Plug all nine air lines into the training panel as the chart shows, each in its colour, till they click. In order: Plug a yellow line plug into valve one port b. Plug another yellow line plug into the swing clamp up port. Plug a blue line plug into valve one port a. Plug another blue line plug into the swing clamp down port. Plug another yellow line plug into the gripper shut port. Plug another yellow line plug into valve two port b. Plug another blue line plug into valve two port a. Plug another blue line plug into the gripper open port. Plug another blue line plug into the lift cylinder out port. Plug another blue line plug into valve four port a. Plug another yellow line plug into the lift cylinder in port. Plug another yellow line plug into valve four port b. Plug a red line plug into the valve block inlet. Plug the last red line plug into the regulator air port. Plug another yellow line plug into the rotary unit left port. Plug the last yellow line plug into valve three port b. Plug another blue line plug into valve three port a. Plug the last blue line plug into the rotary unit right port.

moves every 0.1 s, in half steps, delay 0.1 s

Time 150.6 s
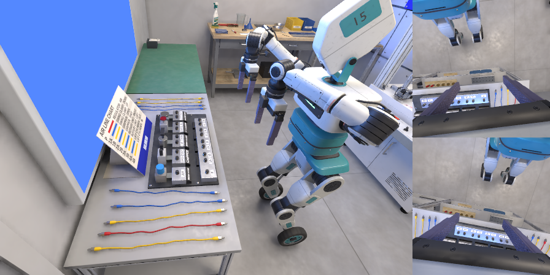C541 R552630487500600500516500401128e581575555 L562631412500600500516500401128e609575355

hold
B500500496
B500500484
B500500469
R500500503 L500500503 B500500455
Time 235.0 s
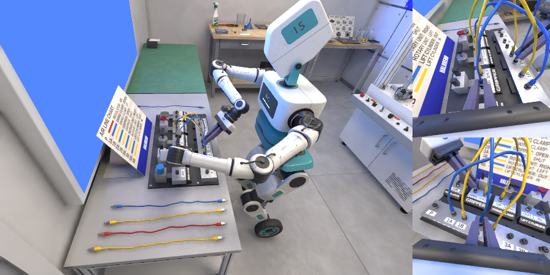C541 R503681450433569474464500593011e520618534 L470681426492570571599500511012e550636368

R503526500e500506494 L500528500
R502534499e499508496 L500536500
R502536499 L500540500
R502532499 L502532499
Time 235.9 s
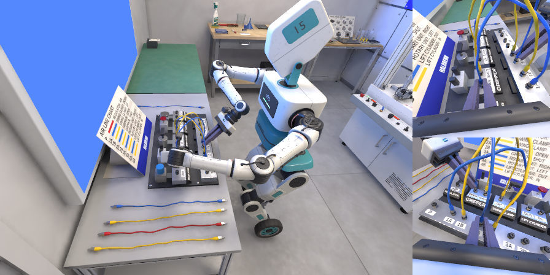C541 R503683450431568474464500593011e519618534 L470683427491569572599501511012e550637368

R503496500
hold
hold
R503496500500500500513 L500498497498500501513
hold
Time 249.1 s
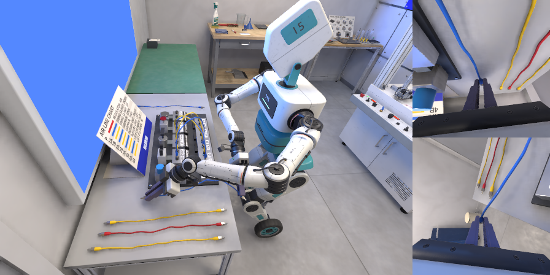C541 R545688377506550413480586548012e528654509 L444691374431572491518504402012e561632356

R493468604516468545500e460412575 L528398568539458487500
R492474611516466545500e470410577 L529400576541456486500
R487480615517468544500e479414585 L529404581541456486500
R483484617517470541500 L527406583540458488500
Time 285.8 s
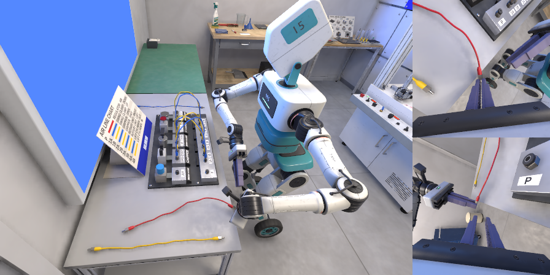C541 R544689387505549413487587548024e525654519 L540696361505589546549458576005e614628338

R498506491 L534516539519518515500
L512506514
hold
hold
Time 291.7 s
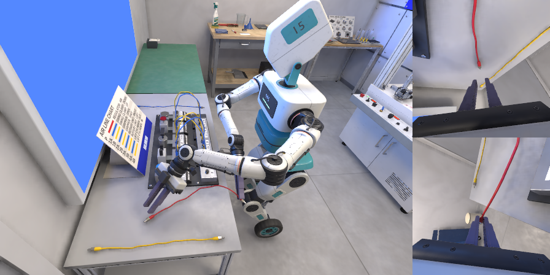C541 R545695375506549413487587548012e530655507 L450683353445571455563500423024e558627359

L500502497
hold
hold
hold
L500534500500506500500
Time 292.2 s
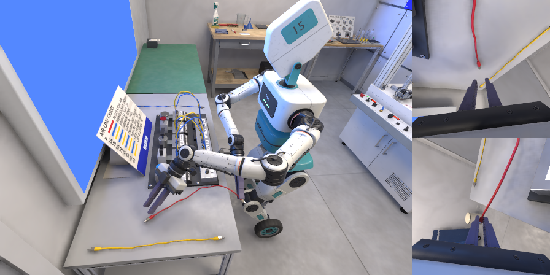C541 R545695375506549413487587548012e530655507 L450683352445571455563500423024e558627359

L500566500500510500500
L500578497500508500500
L500566500
L500540503
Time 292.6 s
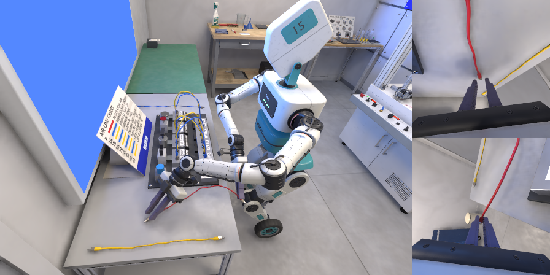C541 R545695374506549413487587548012e530655507 L450696352443571458559500420024e558631358

hold
L500502500500500500493
hold
hold
hold
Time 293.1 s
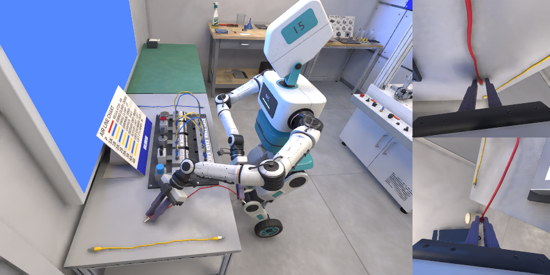C541 R545695375506549413487587548012e530655507 L450699352443570458559500419024e558633359

L500502497500500500493
hold
L499502498500500500496
L500502500
L500502500502500499496
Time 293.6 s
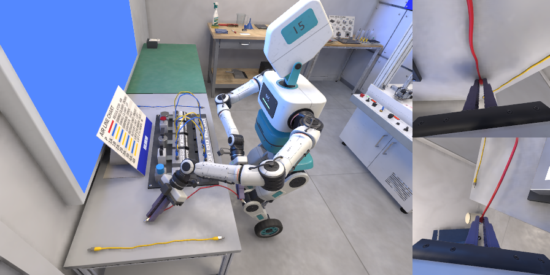C541 R545695375506549413487587548012e530655507 L450699352443570458559500419012e558633359

hold
L500502500500500500500
hold
hold
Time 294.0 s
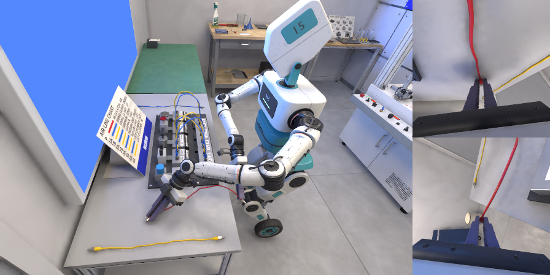C541 R545695375506549413487587548012e530655507 L450699352443571458559500419012e558633359

R498466501503500503500 L508466506507496496500
R494432505505500509500 L516432515516492494500
R485430513510500518500e480432496 L525424526530486489500
R477448520516500524500 L532444533545482484500
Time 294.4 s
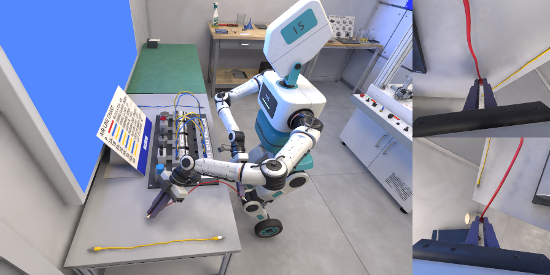C541 R544688375504550414484586549012e528651507 L452692354445574460562503421012e559630358

R469462525519500528500 L536458538552480481500
R464468529521500530500 L538466544552482481500
R457472533523502533500 L542470554554482482500
R449474539525502537500 L546472561552482481500
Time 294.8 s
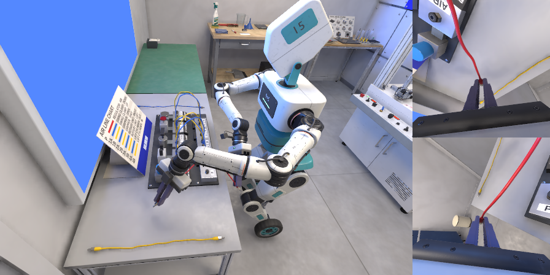C541 R539679379494560420470575559012e525635507 L458683361458589480572519433012e560625357

R440474547529502541500 L549468574552482478500
R431472555531502544500 L547464587551480476500
R433466557531500542500e508422503 L537460590548478473500
R440464553529502536500e511428504 L526456587544476472500e477486523
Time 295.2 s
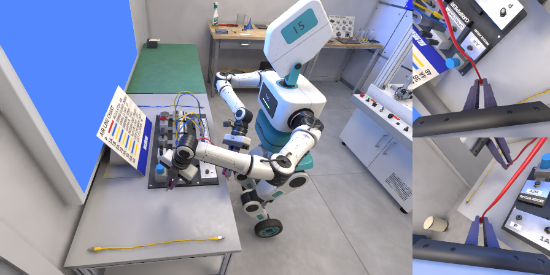C541 R525672390471570435450547573012e525620507 L470675378474595516585530457012e560624357

R449466545525502529500 L516460576543474470500
R458472537522500526500 L509466561543472470500
R465478530520500523500 L502474551544472472500
R471486525517500520500 L499482544543472473500
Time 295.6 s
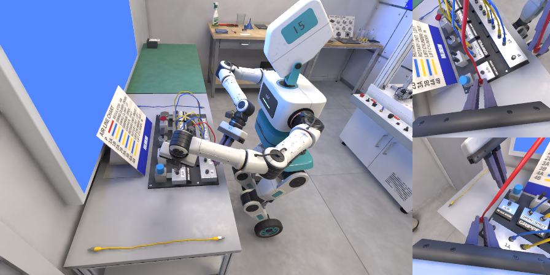C541 R513665401454573449442519579012e527607507 L474666394489589544597520484012e555622362

R477504523515500517500 L498502537541472474500
R482524519512502516500 L498524528537474478500
R489544509506500510500 L498546515523484487500
R497554503503500503500 L498554504
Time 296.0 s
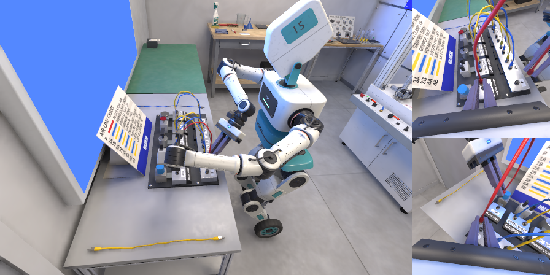C541 R508666406444571457441502581012e529604506 L474666403493573568600502508012e552628365

R500538500 L500536500
R502512499 L500512500
hold
hold
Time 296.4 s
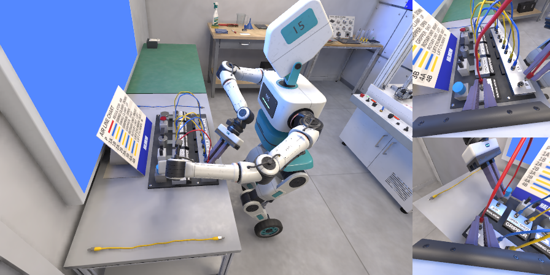C541 R508673406443570458441500581012e528607505 L473674403493571570599500511012e553632364

hold
hold
R498520501 L498518501
R497538503 L497534503
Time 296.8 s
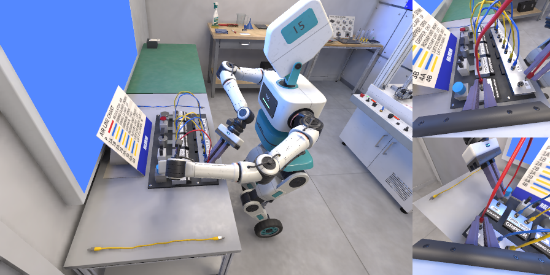C541 R508673406443571458441500581012e528607505 L473674403493571570599500511012e553632364

R497536500 L497534503
R500524500 L498522501
R501520502 L500518500
R500518500 L500518500
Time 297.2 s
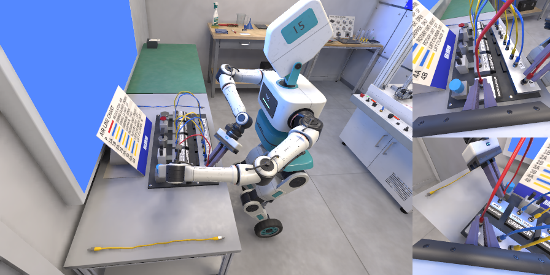C541 R507680406443570458441500581012e528611504 L473680404492571570599500511012e552635365

R500516500 L500518497
R500512500
hold
hold
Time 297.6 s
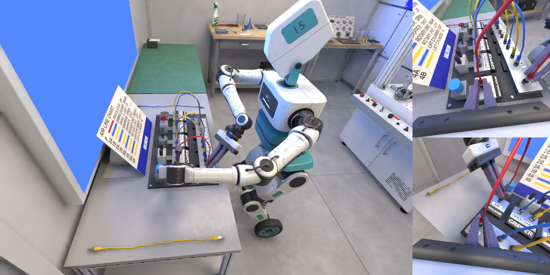C541 R507681406442570458441500581012e527612504 L473682404492570571599501511012e553636365

R500518500e502502496 L500518497
R500528500e502504496 L500528497
R501534502 L500536497
R501536502 L500540497
R501532502 L500532497
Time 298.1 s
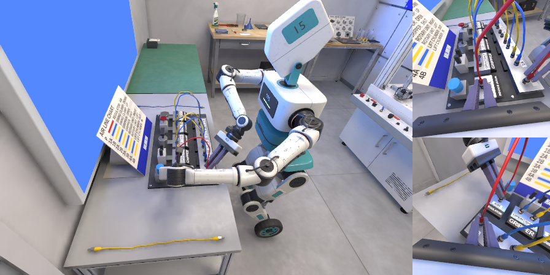C541 R507683406441569457441500581011e528612503 L473683404491570571599501511012e553637365

hold
hold
R500514500 L500516497
R500500500 L500502497
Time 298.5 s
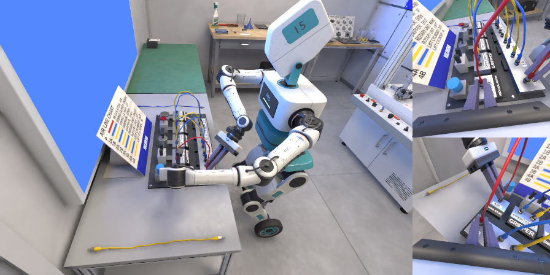C541 R507683406440568457441500581011e528613503 L473683404491569572599501511012e552638365

R501498502 L500498497
R501496502
hold
hold
R501496502500500500513 L502498496500500500513
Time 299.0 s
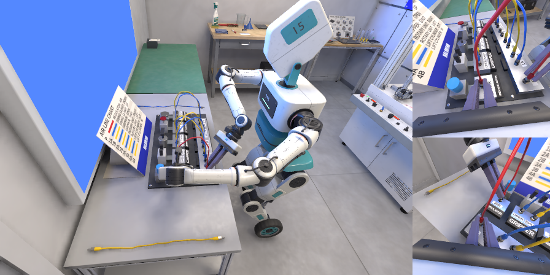C541 R507683406443570458441500581011e528612504 L473683404493571570599500510012e552637365

hold
hold
hold
hold
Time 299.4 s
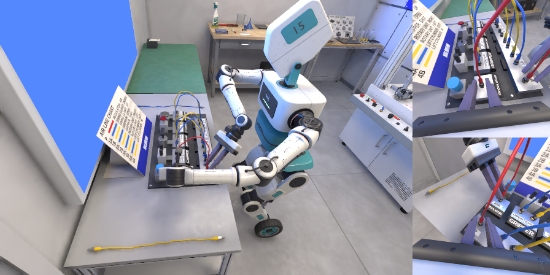C541 R507682406443570458441501581024e527612504 L473683404493570571599500510025e552637365

hold
R515488511 L501486483500500500492
R541464528 L506462452
R556454533498500494500 L514452429496490495500
R555466521492498485500 L525460422489474488500
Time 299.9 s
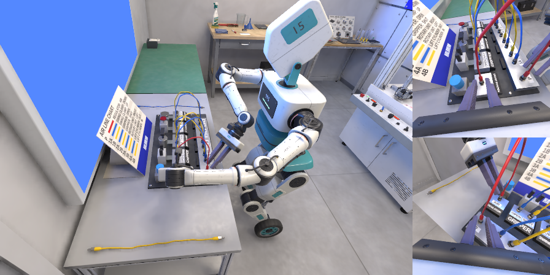C541 R511679409443570458441500581024e527609506 L473679399493571571599500511025e552634365

R545486503489498478500 L536480423483460480500
R536506484487498474500 L543496430480454477500
R533518471486496472500 L549506435480452475500
R531522465483496472500e491532505 L555512435480450475500e574480454
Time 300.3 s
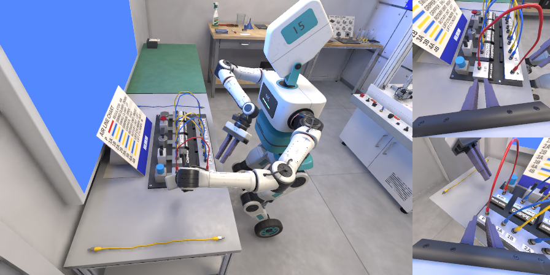C541 R522675410454574452441515579024e525609511 L481674382485579559592490537017e565630353

R534522462483498472500e493536501 L558518433480450477500
R539524460484498469500e493546498 L564518428480452477500
R544526459482500468500 L570520422480450475500
R544524459478502466500 L575522418480450475500
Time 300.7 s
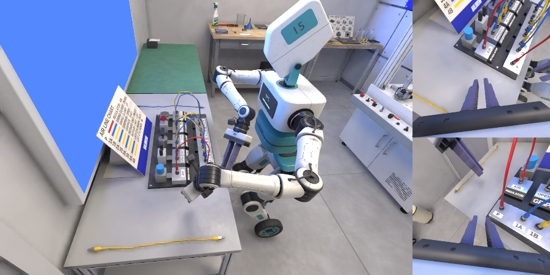C541 R529680402472576442445537575024e523618512 L493677368481590539569484570017e581627344

R545522460474502464500 L578520416480450477500
R541520464470504463500 L578518416480450477500
R536518465467504462500 L576518420480450477500
R529518466466504461500 L570518425480450477500
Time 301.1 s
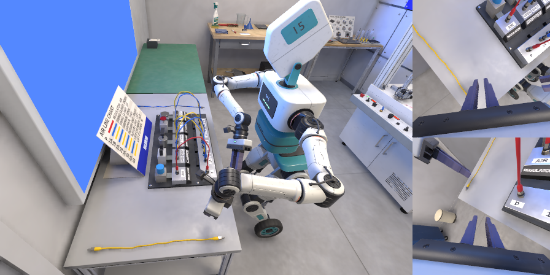C541 R539685394490569428461563567024e522632513 L510682349486597518535487593017e594626340

R519520467470506463500e512582519 L559522437481454479500
R513522467475504469500e516570510 L547530453484460482500
R509518474481502479500e515552502 L530528471489472488500
Re508528503 L512514487495488494500
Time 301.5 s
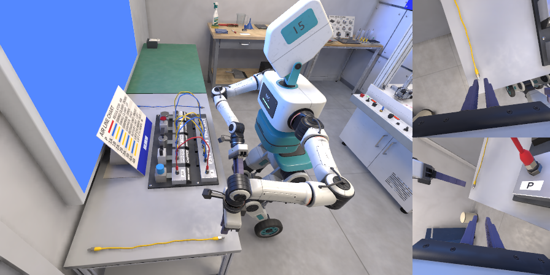C541 R544689386504552415483584551024e525650517 L523687336497600502499498600017e600626339

hold
hold
hold
hold
hold
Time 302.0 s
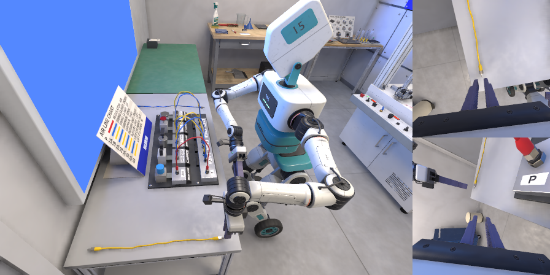C541 R544690385506549413487587548024e526654517 L525688334500600500494500600017e600627339

L498500501
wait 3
L500526503500494500500
L498552507500490500500
L498560504
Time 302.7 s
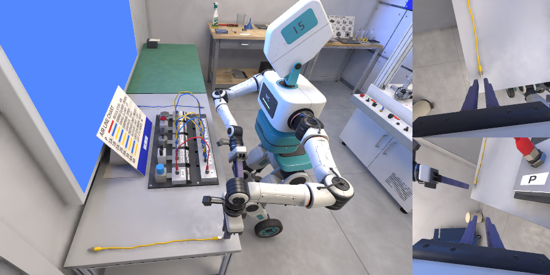C541 R544690385506549413487587548024e526654517 L525692335500600500491500600017e600627339

L498550501500498500484
L500528500
L502510499
hold
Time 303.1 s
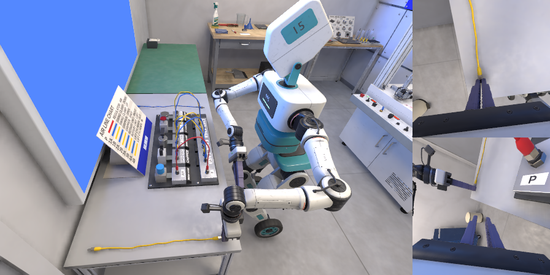C541 R544690385506549413487587548024e526654517 L525701335501600500489500599005e599629339

L506498500503502500500
R499500498 L528482513511516501500
L548466527523530501500
R498498501 L543464542533540501500
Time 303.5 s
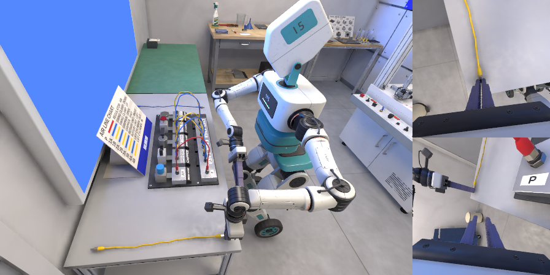C541 R544690385506549413487587548024e526653517 L527699336500600503494497600005e602629339

R497498503500502500500 L526470560541546498500
L516474579544548501500
L520478592543548510500
R503500500 L542498593543546521500
